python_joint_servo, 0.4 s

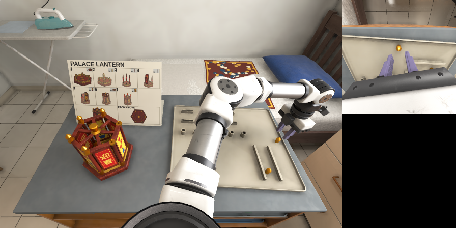R joints 15 94 103 66 81 81 -4, 673 -472 74, 0 1 -100, -97 -24 0, 32. Torso joints 634. Base. Head 0 47. Camera 250 -1 645, 68 0 -73, 0 -100 0
arm.servo_j([0.267, 1.643, 1.789, 1.154, 1.416, 1.407, -0.071])
arm.gripper.move(0.032)
torso.move(0.634)
base.move(0.000, 0.000, 0.000)
head.move(0.001, 0.822)

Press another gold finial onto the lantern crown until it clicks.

arm.servo_j([0.279, 1.625, 1.794, 1.133, 1.427, 1.388, -0.056])
